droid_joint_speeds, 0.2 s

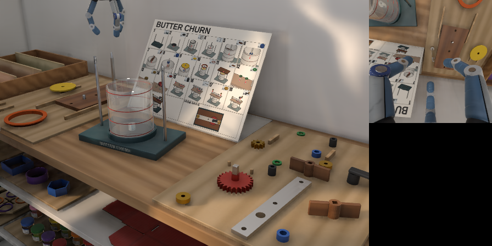R joints 10 33 9 72 -5 76 -72, 592 -47 252, -1 0 -100, 34 94 0, 69, tips 0 -49 147, 33 19 147, -35 20 147. Torso joints 584. Base. Camera -222 -1013 475, 71 59 -39, 64 -77 -1

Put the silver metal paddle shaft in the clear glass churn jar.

[-0.09, 0.13, 0.01, 0.03, -0.03, -0.15, 0.10, 0.64, 0.000, 0.040, 0.000, -0.014, -0.008, 0.000, 0.016, -0.008, 0.000, 0.000, 0.000, 0.000, 0.00]
